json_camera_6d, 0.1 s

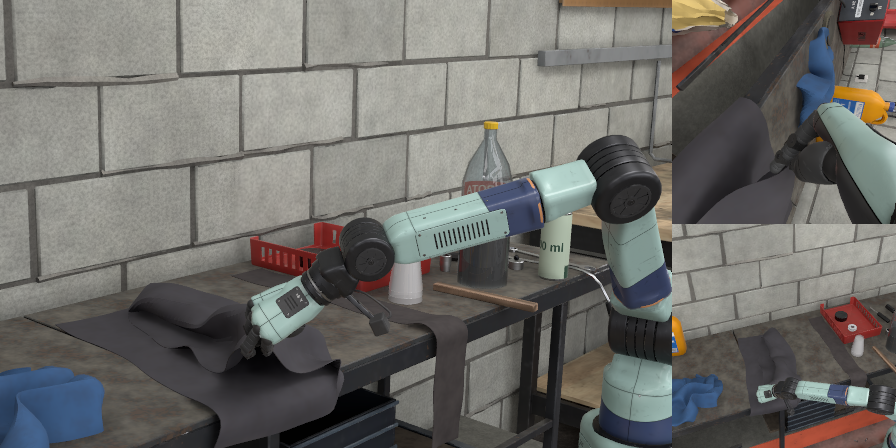R -116 195 1572, -42 56 72, -72 28 -63, 0, tips -2 53 119, 20 36 120, 8 55 128, -10 43 56, -22 42 51. Camera 1524, 2 -98 -22
{"arm": {"position": [-0.116, 0.195, 1.572], "rotation": [0.549, 0.785, -0.287, -0.724, 0.276, -0.632], "gripper": 0.000, "thumb": [-0.002, 0.053, 0.119], "index": [0.020, 0.036, 0.120], "middle": [0.008, 0.055, 0.128], "ring": [-0.010, 0.043, 0.056], "little": [-0.022, 0.042, 0.051]}}

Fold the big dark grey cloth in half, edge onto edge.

{"arm": {"position": [-0.116, 0.194, 1.572], "rotation": [0.549, 0.785, -0.287, -0.724, 0.275, -0.632], "gripper": 0.000, "thumb": [0.019, 0.083, 0.102], "index": [0.018, 0.030, 0.116], "middle": [0.004, 0.030, 0.113], "ring": [-0.010, 0.044, 0.055], "little": [-0.021, 0.041, 0.051]}}
